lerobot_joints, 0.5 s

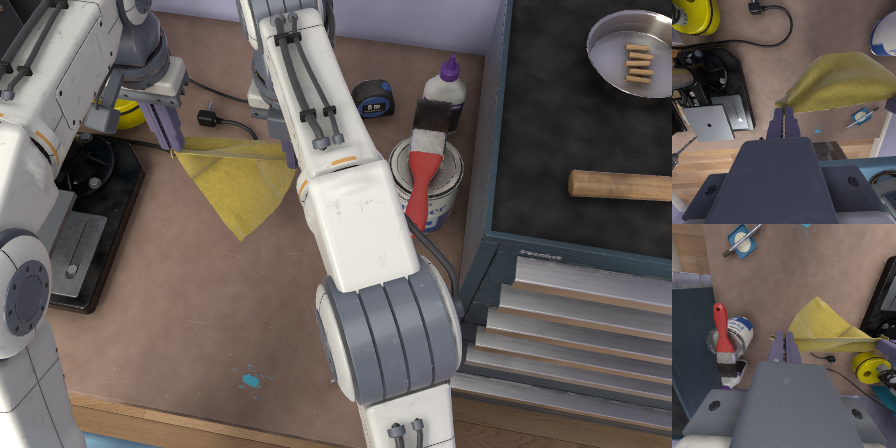R joints -27 27 66 0 87 -152, 699 34 253, 0 0 -100, 0 100 0, 2. L joints 1 16 82 0 82 -1, 699 193 252, 0 0 -100, 0 -100 0, 3. Torso joints 556. Camera 294 -100 924, 44 10 -89, 19 -98 -1
{"right_j1.pos": -27.4, "right_j2.pos": 26.9, "right_j3.pos": 65.7, "right_j4.pos": 0.2, "right_j5.pos": 87.4, "right_j6.pos": -152.5, "right_grip.pos": 2, "left_j1.pos": 1.0, "left_j2.pos": 16.1, "left_j3.pos": 82.2, "left_j4.pos": -0.1, "left_j5.pos": 81.6, "left_j6.pos": -1.2, "left_grip.pos": 4, "t1.pos": 556.5}

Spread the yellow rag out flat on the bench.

{"right_j1.pos": -27.4, "right_j2.pos": 26.9, "right_j3.pos": 65.7, "right_j4.pos": 0.2, "right_j5.pos": 87.4, "right_j6.pos": -152.5, "right_grip.pos": 4, "left_j1.pos": 1.0, "left_j2.pos": 16.1, "left_j3.pos": 82.2, "left_j4.pos": -0.1, "left_j5.pos": 81.6, "left_j6.pos": -1.2, "left_grip.pos": 7, "t1.pos": 556.5}
